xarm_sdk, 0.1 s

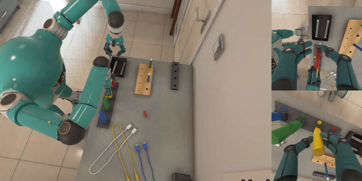R 436 -18 114, 0 0 -100, -42 91 0, 15, tips 0 -16 144, 12 17 146, -12 16 146. L 435 174 195, -13 0 -99, 99 0 -13, 25, tips 0 22 145, 12 -20 146, -12 -21 146. Base. Camera 639 -433 948, -6 46 -89, 99 15 2
right.set_servo_cartesian([435.8, -18.1, 113.8, 179.9, 0.0, -155.1])
right.set_gripper_position(104)
right.move_thumb(0.0, -16.0, 144.3)
right.move_index(11.5, 16.8, 145.8)
right.move_middle(-11.5, 16.2, 146.0)
left.set_servo_cartesian([435.2, 174.2, 194.6, -172.6, 0.0, 90.2])
left.set_gripper_position(167)
left.move_thumb(0.0, 21.6, 145.4)
left.move_index(11.5, -20.1, 146.4)
left.move_middle(-11.5, -20.6, 146.5)
base.move(0.0, 0.0, 0.0)

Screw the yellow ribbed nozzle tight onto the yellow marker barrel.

right.set_servo_cartesian([434.4, -18.1, 113.8, 179.9, 0.0, -182.6])
right.set_gripper_position(5)
right.move_thumb(0.0, 6.8, 133.5)
right.move_index(11.5, -1.0, 138.0)
right.move_middle(-11.5, -3.3, 137.3)
left.set_servo_cartesian([435.4, 173.9, 195.1, -172.6, 0.1, 90.2])
left.set_gripper_position(164)
left.move_thumb(0.0, 20.9, 145.2)
left.move_index(11.5, -19.6, 146.5)
base.move(0.0, 0.1, 0.0)
